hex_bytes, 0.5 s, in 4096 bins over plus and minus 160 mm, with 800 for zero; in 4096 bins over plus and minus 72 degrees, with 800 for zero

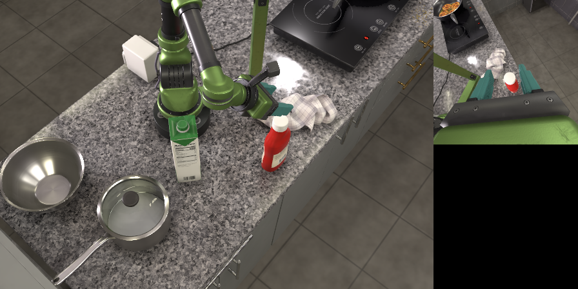R 133 887 677, 63 66 41, 54 0 -84, 55. Camera 1187, -1 85 53, 100 1 0

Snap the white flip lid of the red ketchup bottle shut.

82D80C7AE8057FA7F7000
